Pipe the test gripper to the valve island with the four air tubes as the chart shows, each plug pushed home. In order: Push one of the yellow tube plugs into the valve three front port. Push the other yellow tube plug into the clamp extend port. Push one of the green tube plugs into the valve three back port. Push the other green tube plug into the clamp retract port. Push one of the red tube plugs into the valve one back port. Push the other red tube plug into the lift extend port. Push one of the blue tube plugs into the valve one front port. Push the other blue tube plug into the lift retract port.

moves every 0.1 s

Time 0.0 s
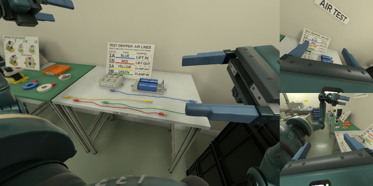C538 R520525291405518524520477595110e584588264 L436501360544515589588472461110e394565306 E526538

hold
B501501501
B502505502
B504510505
B506515507
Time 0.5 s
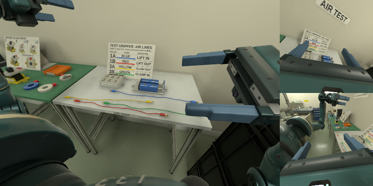C538 R520525291405518524520477595110e584588264 L436501360544515589588472461110e394565306 E526538

B508519509
B510523511
B512526513
B513530515
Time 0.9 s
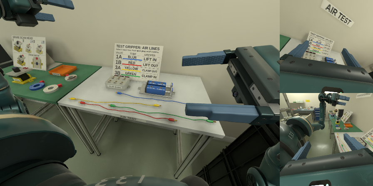C538 R520525291405518524520477595110e584588264 L436501360544515589588472461110e394565306 E526538

B514533516
B515535517
B516536518
B516538519
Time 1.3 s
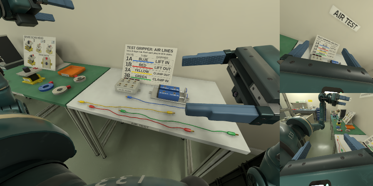C538 R520525291405518524520477595110e584588264 L436501360544515589588472461110e394565306 E526538

B516538519
B515537518
B515535517
B515534517
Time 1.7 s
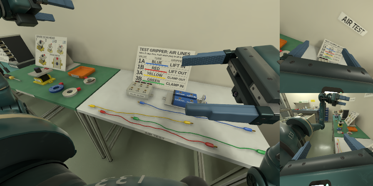C538 R520525291405518524520477595110e584588264 L436501360544515589588472461110e394565306 E526538

B514533517
B513530515
B511527513
B510522511
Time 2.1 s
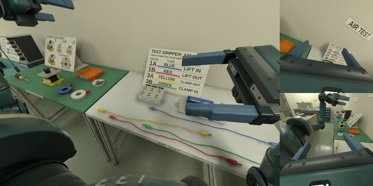C538 R520525291405518524520477595110e584588264 L436501360544515589588472461110e394565305 E526538

B508518509
B506514507
B504509505
B502504502
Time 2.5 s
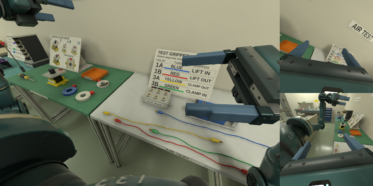C538 R520525291405518524520477595110e585588264 L436501360544515589588472461110e394565305 E526538

hold
hold
hold
hold
hold
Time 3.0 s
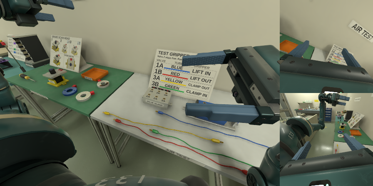C538 R520525291405518524520477595110e584588264 L436501360544515589588472461110e394565306 E526538

E488503
E461509
E429517
E406523
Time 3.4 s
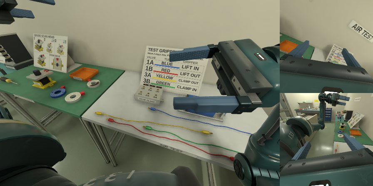C540 R512525293402518512508477597110e579587275 L420500351532515594592472473110e385565291 E518540

E401524
E419519
hold
hold
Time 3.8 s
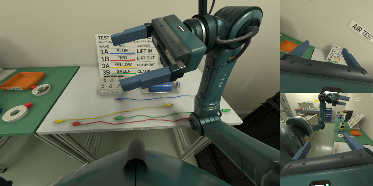C545 R488523294405518476472477593110e558586301 L382499315496515599596472508110e370563247 E497545

hold
hold
hold
hold
hold
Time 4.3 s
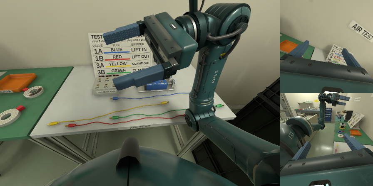C545 R486523293405518474470477593110e556586302 L379499311494515599596472510110e370563243 E496545

R510505502498500502460 L505495494499504501460
R523511505495500504460 L511490487498508501460
R536516508491499506460 L519485481497512501460
R542519509489497508460e516533466 L523483478496516501460
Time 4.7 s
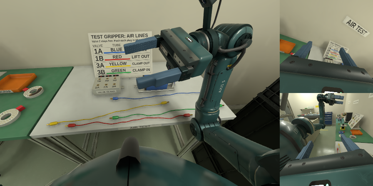C545 R498528296405509472470484594088e561593296 L385494305507518598596473498087e368558242 E496545

R539517503488494509460e509530466 L525485480496518500460
R532511497487491510460 L525489483496519498460
R527506495486489510460 L525490487497519496460
R524503495487488510465 L525490491499518495465
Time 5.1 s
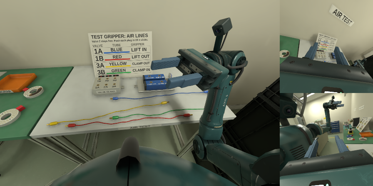C545 R512532295409488460460497591052e563604283 L396488299535522591591469473051e366550239 E496545

R521500495487488510500 L527489493500518493500
R519497496487488510500 L527488494500517491500
R517493498487489510500 L528487496500516490500
R515491500487489510500 L528486498501516489500
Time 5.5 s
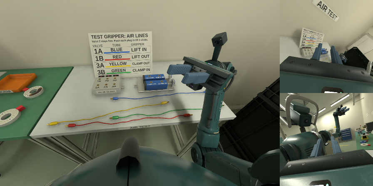C545 R520530294421466450445507583030e561608276 L408483297559515580577458451029e366548238 E496545

R514490502486490510500 L528485500501515487500
R513490504485490510500 L528485502501513485500
R511488506485491509500 L528485504500511484500
R509487508484491507500 L526486506499510484500
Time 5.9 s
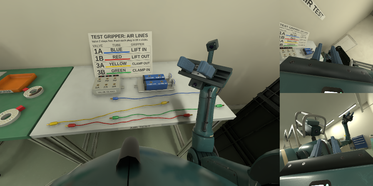C545 R525526296434445449432516572030e556610272 L420476298574499567555444439029e366547239 E496545

R507487510483492506500e490502494 L525487508499509484500
R506486512482493505500e490503494 L525488510498508483500
R505486514482493504500e494502495 L523490512497507482500e501503508
R503487515482494502500e498502495 L523492514496506482500e502504510
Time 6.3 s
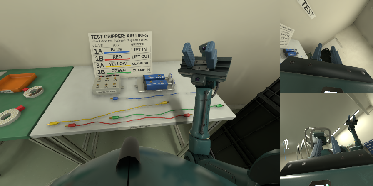C545 R527520301443428460423528557030e553611270 L431471303579482559532430436029e366547240 E496545

R500488517481495501500 L522495516495506482500e501504508
R499488518481496500500 L521498518495505482500
R497489520480497499500 L520503521494504482500
R496491521480497499500 L519508524492503483500
